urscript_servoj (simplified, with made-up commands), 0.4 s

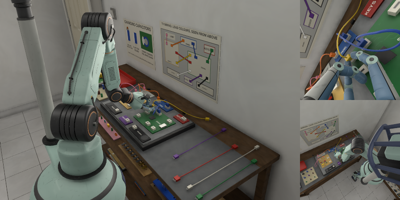R joints -48 43 124 -123 49 -17, 452 292 66, 79 -1 -61, -61 -7 -79, 21, tips 0 28 101, 14 2 146, -12 0 145. Torso joints 320. Base. Camera -134 -715 758, 43 76 -49, 84 -53 -8
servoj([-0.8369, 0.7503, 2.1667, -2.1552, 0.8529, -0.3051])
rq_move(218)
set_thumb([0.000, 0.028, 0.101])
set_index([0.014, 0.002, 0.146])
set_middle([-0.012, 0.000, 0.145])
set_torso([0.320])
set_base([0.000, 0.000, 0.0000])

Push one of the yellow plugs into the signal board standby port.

servoj([-0.8300, 0.7659, 2.1560, -2.1663, 0.8518, -0.2998])
rq_move(245)
set_thumb([0.000, 0.029, 0.102])
set_index([0.002, 0.002, 0.142])
set_middle([-0.002, 0.001, 0.141])
